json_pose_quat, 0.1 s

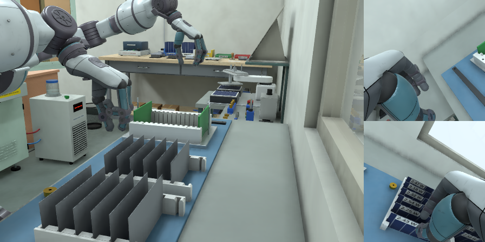R 667 -217 132, 10 1 -100, 95 -28 9, 2, tips 21 41 154, 24 73 155, 8 54 93. L 798 390 225, -1 0 -100, -97 26 1, 41, tips 22 -27 153, 30 -89 155, 6 -88 155. Base. Camera 885 -949 351, -8 96 -27, 100 9 2
{"right": {"position": [0.667, -0.217, 0.132], "rotation": [0.023, 0.800, 0.597, 0.043], "gripper": 0.002, "thumb": [0.021, 0.041, 0.154], "index": [0.024, 0.073, 0.155], "middle": [0.008, 0.054, 0.093]}, "left": {"position": [0.798, 0.390, 0.225], "rotation": [0.002, 0.608, -0.794, -0.002], "gripper": 0.041, "thumb": [0.022, -0.027, 0.153], "index": [0.030, -0.089, 0.155], "middle": [0.006, -0.088, 0.155]}, "base": [0.000, 0.000, 0.000]}

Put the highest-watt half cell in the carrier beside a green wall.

{"right": {"position": [0.668, -0.275, 0.130], "rotation": [0.025, 0.808, 0.587, 0.040], "gripper": 0.000, "thumb": [0.022, 0.043, 0.153], "index": [0.025, 0.069, 0.154], "middle": [0.008, 0.054, 0.092]}, "left": {"position": [0.799, 0.390, 0.225], "middle": [0.006, -0.089, 0.155]}}
